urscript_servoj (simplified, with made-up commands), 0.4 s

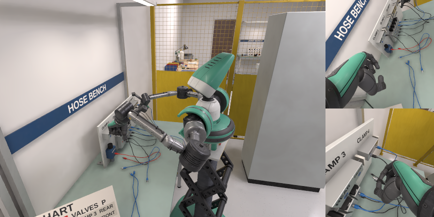R joints 90 17 -87 81 46 -101 140, 605 -61 236, 40 17 -90, 32 -95 -4, 0, tips 19 35 106, 19 56 108, 7 45 63, -11 43 56, -22 42 51. L joints 86 118 -57 111 120 -82 -26, 291 479 386, 0 0 -100, -91 42 0, 10, tips 17 -29 106, 18 -65 108, 6 -44 74, -10 -40 66, -21 -39 59. Torso joints 338. Base. Camera -275 1049 886, 46 -79 -40, -87 -50 -1
right: servoj([1.5728, 0.3054, -1.5232, 1.4206, 0.8044, -1.7546, 2.4456])
right: rq_move(255)
right: set_thumb([0.019, 0.035, 0.106])
right: set_index([0.019, 0.056, 0.108])
right: set_middle([0.007, 0.045, 0.063])
right: set_ring([-0.011, 0.043, 0.056])
right: set_little([-0.022, 0.042, 0.051])
left: servoj([1.5046, 2.0563, -0.9917, 1.9346, 2.0968, -1.4233, -0.4505])
left: rq_move(227)
left: set_thumb([0.017, -0.029, 0.106])
left: set_index([0.018, -0.065, 0.108])
left: set_middle([0.006, -0.044, 0.074])
left: set_ring([-0.010, -0.040, 0.066])
left: set_little([-0.021, -0.039, 0.059])
set_torso([0.338])
set_base([0.000, 0.000, 0.0000])

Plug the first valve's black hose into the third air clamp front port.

right: servoj([1.5486, 0.2084, -1.5289, 1.2355, 0.7572, -1.7068, 2.4685])
right: rq_move(254)
right: set_thumb([0.021, 0.054, 0.094])
right: set_index([0.023, 0.038, 0.096])
left: servoj([1.5051, 2.0572, -0.9918, 1.9352, 2.0980, -1.4236, -0.4503])
left: set_thumb([0.017, -0.028, 0.106])
left: set_index([0.018, -0.066, 0.107])
left: set_middle([0.006, -0.044, 0.075])
set_base([0.000, 0.000, 0.0001])
